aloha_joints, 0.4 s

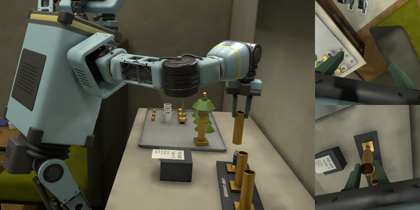R joints 136 89 -109 96 -88 99 -37, 380 -576 1056, 0 0 -100, 69 -72 0, 31. L joints 4 139 37 119 138 -79 47, 353 249 1213, 0 0 -100, 0 100 0, 110. Torso joints 470. Base. Camera -516 -1195 1382, 62 73 -28, 77 -64 4
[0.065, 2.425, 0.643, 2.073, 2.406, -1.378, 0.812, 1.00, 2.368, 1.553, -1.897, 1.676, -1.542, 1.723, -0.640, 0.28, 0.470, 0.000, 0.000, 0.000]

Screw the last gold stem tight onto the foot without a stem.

[0.065, 2.425, 0.643, 2.073, 2.406, -1.378, 0.812, 1.00, 2.347, 1.558, -1.905, 1.678, -1.547, 1.695, -0.644, 0.22, 0.470, 0.000, 0.000, 0.000]
